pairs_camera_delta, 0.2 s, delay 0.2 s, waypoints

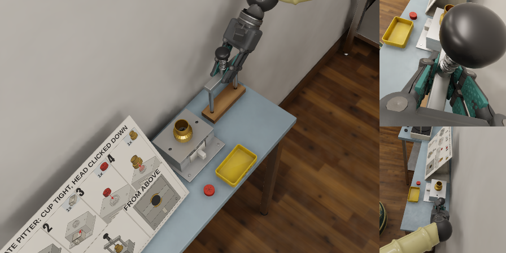R 93 -146 1202, -41 83 38, -74 -54 39, 24. Camera 1118, -9 -50 -86

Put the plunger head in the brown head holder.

position x=+1 y=+3 z=+5 rotation rx=-0.3 ry=+0.0 rz=+0.2 grip=-23
